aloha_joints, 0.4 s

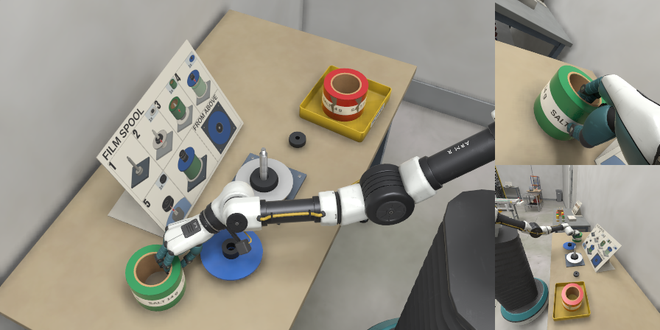R joints 47 -13 40 20 -36 -35, 711 -7 65, 30 17 -94, 81 47 35, 19, tips 13 29 124, 26 63 125, 6 64 125, -10 41 61, -21 40 55. Torso joints 447. Base. Camera 424 576 1251, 11 -60 -80, -99 -14 -3
[0.824, -0.232, 0.702, 0.346, -0.627, -0.614, 0.20, 0.013, 0.029, 0.124, 0.026, 0.063, 0.125, 0.006, 0.064, 0.125, -0.010, 0.041, 0.061, -0.021, 0.040, 0.055, 0.447, 0.000, 0.000, 0.000]

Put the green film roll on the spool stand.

[0.701, -0.179, 1.117, 0.379, -0.931, -0.608, 0.05, 0.021, 0.070, 0.103, 0.021, 0.041, 0.116, 0.005, 0.042, 0.114, -0.010, 0.042, 0.058, -0.021, 0.040, 0.052, 0.447, 0.000, 0.000, 0.000]
